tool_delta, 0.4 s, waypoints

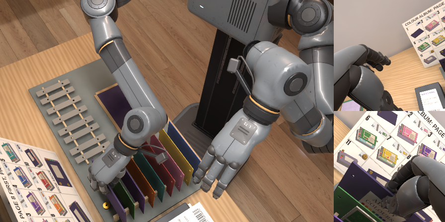R -94 951 390, -8 100 -5, -76 -10 -64, 0, tips 17 39 123, 24 53 125, 6 53 124, -13 51 121. L 149 676 337, 0 100 0, 63 0 78, 96, tips 17 13 122, 29 -106 123, 6 -107 125, -18 -107 121. Camera 1091, 5 83 56, 100 -6 0

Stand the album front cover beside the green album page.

R501498515t505530485i498478489m500494497r500495498 L500500500
